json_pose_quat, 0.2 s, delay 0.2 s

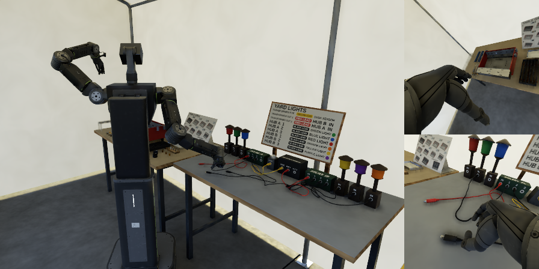R 26 -497 865, 33 36 -87, 74 -67 0, 15, tips 14 20 90, 15 59 91, 5 36 63, -8 34 55, -18 32 50. L 478 306 1445, 0 0 -100, -100 0 0, 81, tips 13 10 103, 18 -89 104, 3 -90 105, -11 -90 102, -24 -88 86. Base. Camera -1611 -324 1570, 96 -5 -28, -6 -100 0
{"right": {"position": [0.026, -0.497, 0.865], "rotation": [0.102, -0.884, -0.394, -0.231], "gripper": 0.015, "thumb": [0.014, 0.020, 0.090], "index": [0.015, 0.059, 0.091], "middle": [0.005, 0.036, 0.063], "ring": [-0.008, 0.034, 0.055], "little": [-0.018, 0.032, 0.050]}, "left": {"position": [0.478, 0.306, 1.445], "rotation": [0.001, 0.707, -0.707, 0.001], "gripper": 0.081, "thumb": [0.013, 0.010, 0.103], "index": [0.018, -0.089, 0.104], "middle": [0.003, -0.090, 0.105], "ring": [-0.011, -0.090, 0.102], "little": [-0.024, -0.088, 0.086]}, "base": [0.000, 0.000, 0.000]}

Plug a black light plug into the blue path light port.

{"right": {"position": [0.012, -0.574, 0.870], "rotation": [0.129, -0.849, -0.449, -0.248]}, "left": {"position": [0.478, 0.305, 1.445], "rotation": [0.000, 0.707, -0.707, 0.000]}}
